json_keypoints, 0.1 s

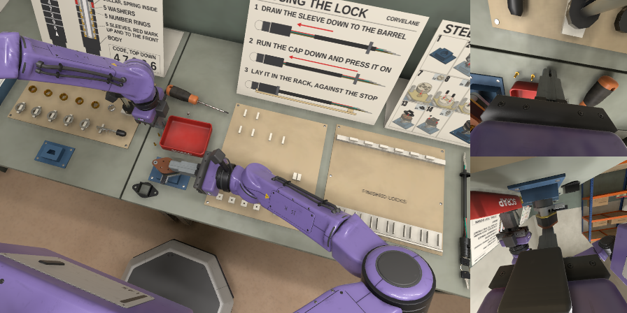R 398 11 85, -7 98 -20, -100 -7 -1, 0. L 520 133 21, 0 0 -100, 100 7 0, 3. Base. Camera 218 -217 787, 34 13 -93, 34 -94 0
{"right": {"points": [406.7, -106.3, 108.6, 408.1, 11.8, 84.9, 388.2, 10.3, 84.7]}, "left": {"points": [519.6, 132.9, 141.2, 531.2, 133.6, 21.2, 508.6, 132.0, 21.2]}, "base": [0.0, 0.0, 0.000]}

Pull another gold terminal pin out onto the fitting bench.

{"right": {"points": [407.1, -106.5, 106.1, 408.6, 11.3, 81.0, 388.7, 9.8, 80.9]}, "left": {"points": [520.8, 132.5, 140.1, 539.7, 133.8, 20.1, 502.1, 131.1, 20.1]}, "base": [0.1, 0.1, 0.000]}
